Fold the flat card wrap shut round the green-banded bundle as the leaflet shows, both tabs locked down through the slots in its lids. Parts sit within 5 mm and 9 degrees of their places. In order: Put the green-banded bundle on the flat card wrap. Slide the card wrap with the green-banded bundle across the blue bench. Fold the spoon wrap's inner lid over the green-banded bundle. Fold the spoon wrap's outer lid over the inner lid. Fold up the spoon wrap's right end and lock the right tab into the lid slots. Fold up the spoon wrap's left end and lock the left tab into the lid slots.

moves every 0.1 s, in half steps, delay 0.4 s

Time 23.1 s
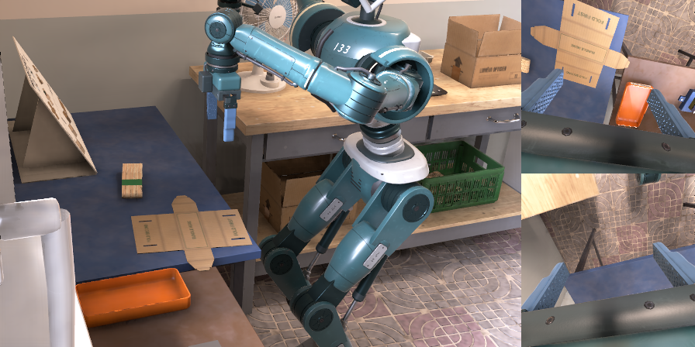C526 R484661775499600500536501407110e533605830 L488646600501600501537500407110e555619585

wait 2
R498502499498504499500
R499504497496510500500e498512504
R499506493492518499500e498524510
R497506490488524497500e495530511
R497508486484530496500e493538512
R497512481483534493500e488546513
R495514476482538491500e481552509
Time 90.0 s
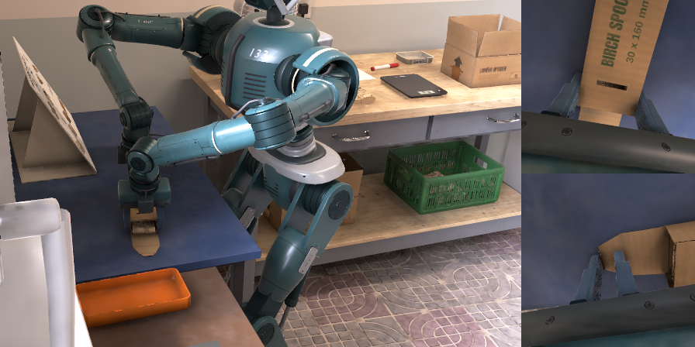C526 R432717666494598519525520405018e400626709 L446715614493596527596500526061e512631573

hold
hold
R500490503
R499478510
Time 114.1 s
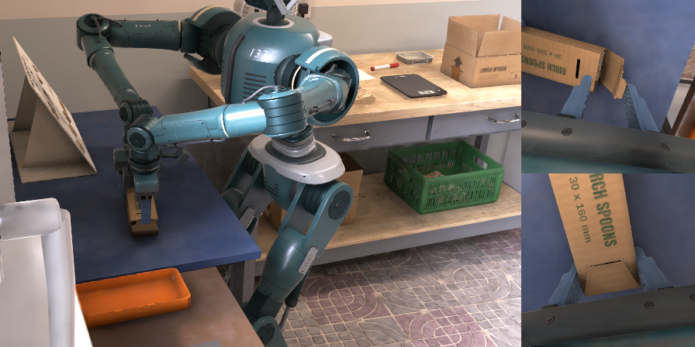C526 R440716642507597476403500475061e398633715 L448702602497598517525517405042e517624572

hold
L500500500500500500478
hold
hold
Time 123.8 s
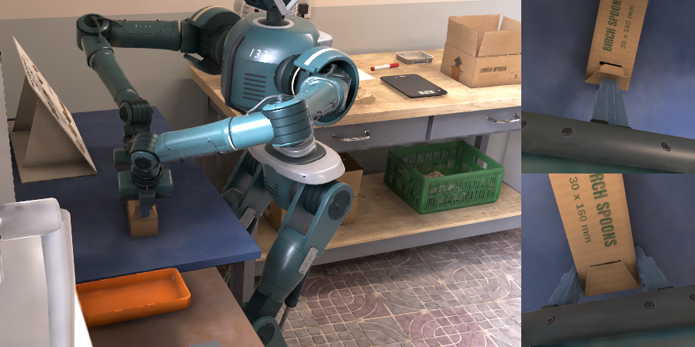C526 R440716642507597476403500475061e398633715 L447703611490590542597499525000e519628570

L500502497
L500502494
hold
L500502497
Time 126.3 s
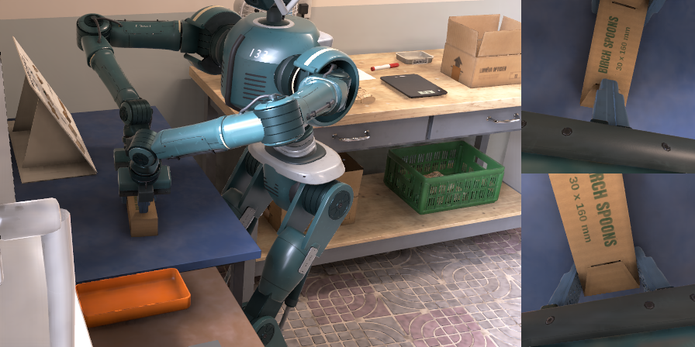C526 R440716641507597476403500475061e398633715 L445705617490590542597499525000e516628572

L501496498
L502482494
L502466491
L502472494
L501490498
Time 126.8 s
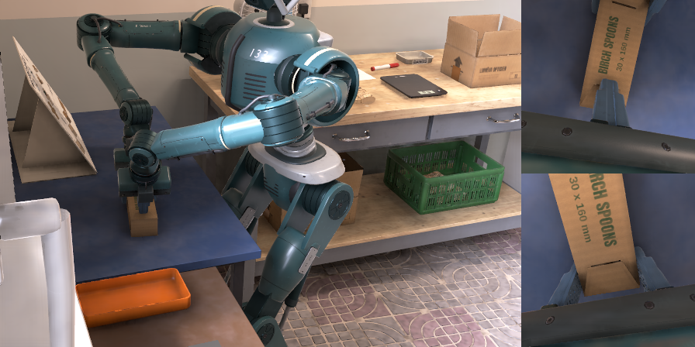C526 R440716642506597476403500475061e398633715 L445705617490590542597499525000e515628572

hold
hold
R500500500500500500524 L501484493496500499540
R499494502 L502470486489500498540
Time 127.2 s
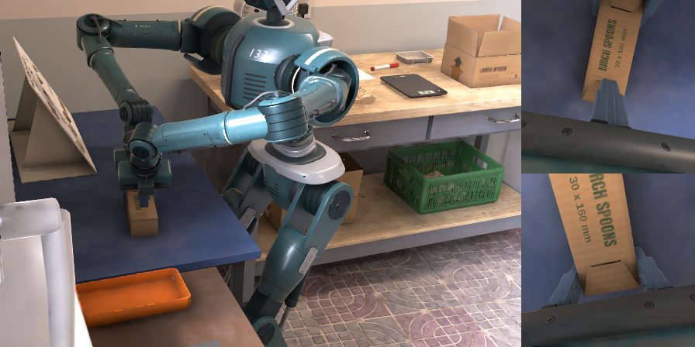C526 R440716641506597476403500475061e398633715 L446700616490590542597499525000e517626571

R498470509502500501500 L502460483486500498540e502458507
R497444516504502501500 L503462484486500495540
R497428519 L503462484486500495539
R496426520504502501500 L505464483486500495500
R493420529509500502500 L506462484487500497500
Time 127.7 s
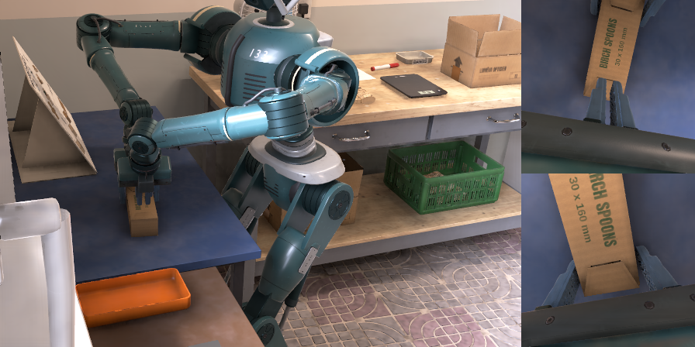C526 R440715641507597476403500475075e398632715 L446697615490592539597499525012e518624572

R491414537511500502500e506448532 L503462484486500498500
R491414540511500502500e508446536 L503462484486500498500
R490420539511500502500 L503464487487500497500
R495448524 L502478491491500498500
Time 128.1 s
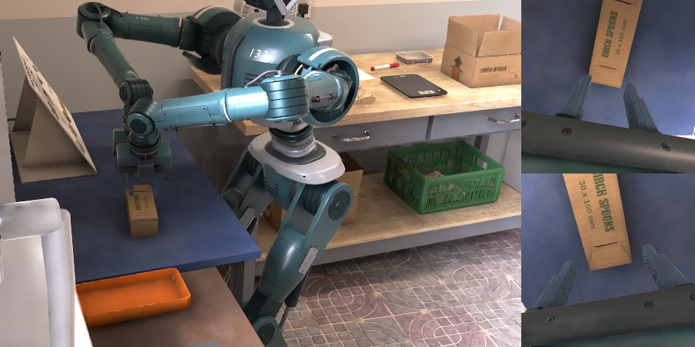C526 R439702645505598478403500476085e398625720 L447690611493595529597499525048e518616573

R498480509 L501492496
hold
hold
hold
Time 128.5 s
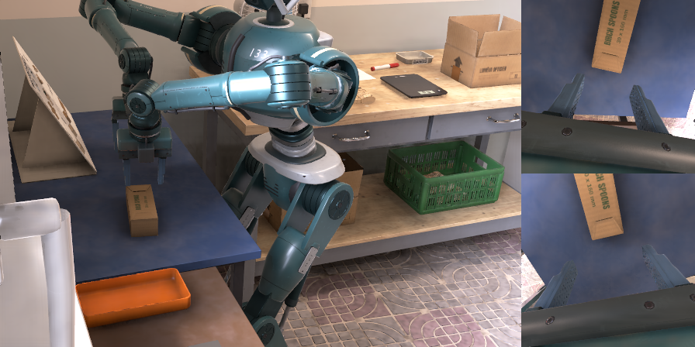C526 R437685653504599486403500476085e399614727 L447682608495598519597500526060e518610575

hold
hold
hold
hold
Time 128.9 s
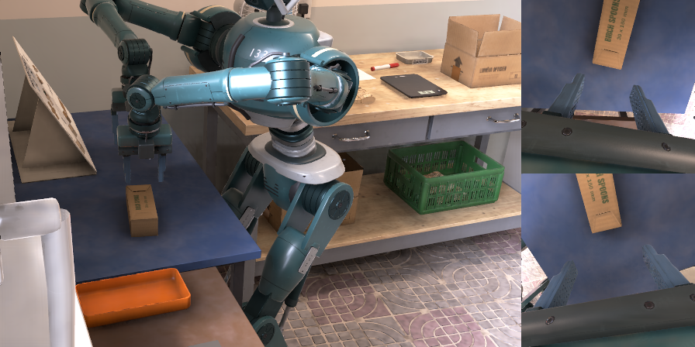C526 R437682654504599487403500476085e399613728 L448681608495598518597500526060e518609575

hold
hold
hold
hold
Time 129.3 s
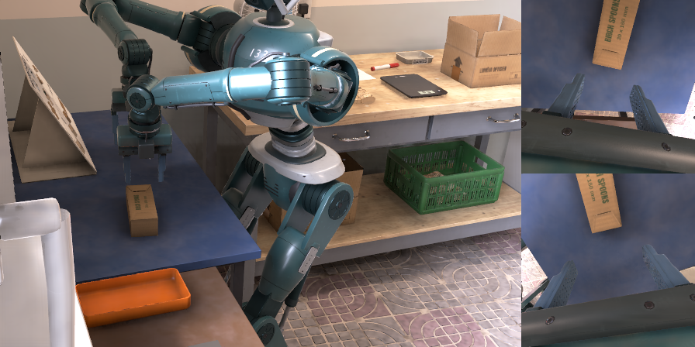C526 R437682654504599487403500476085e399613728 L448681608495598518597500526060e518609575

hold
hold
hold
hold
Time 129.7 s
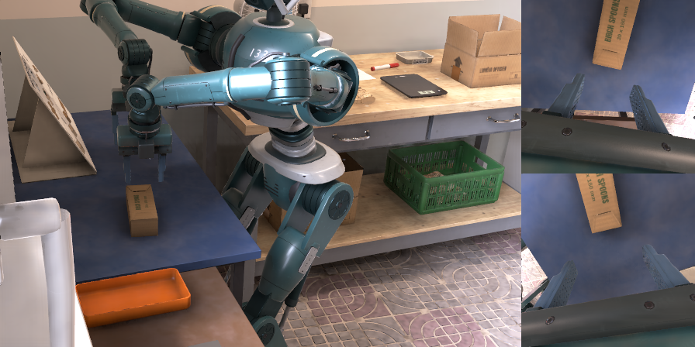C526 R437682654504599487403500476085e399613728 L448681608495598518597500526060e518609575

done
